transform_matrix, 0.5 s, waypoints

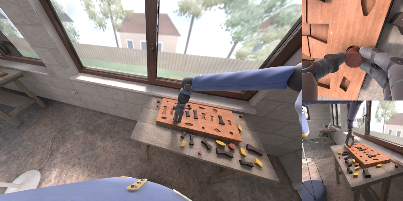R 673 -32 75, -1 5 -100, -99 -17 1, 26, tips 0 -25 176, 15 22 178, -15 25 178. Base. Camera 135 20 791, 67 21 -71, 29 -96 0
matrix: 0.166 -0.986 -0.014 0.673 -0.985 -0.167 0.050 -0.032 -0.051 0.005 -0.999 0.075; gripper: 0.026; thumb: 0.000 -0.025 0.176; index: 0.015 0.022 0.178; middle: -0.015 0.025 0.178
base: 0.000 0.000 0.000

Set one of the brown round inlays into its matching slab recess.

matrix: 0.168 -0.986 -0.019 0.673 -0.983 -0.169 0.073 -0.035 -0.075 0.006 -0.997 0.069; gripper: 0.011; thumb: 0.000 -0.015 0.173; index: 0.015 0.016 0.176; middle: -0.015 0.016 0.175
